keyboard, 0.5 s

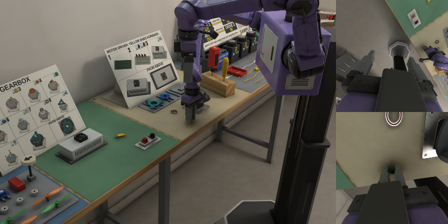R 119 869 1545, 0 100 0, 62 0 78, 19. L 73 521 1237, 0 100 0, -4 0 100, 94. Base. Camera 895, 1 48 88, 100 -2 0

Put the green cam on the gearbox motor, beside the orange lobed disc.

R> d1 r26 x19
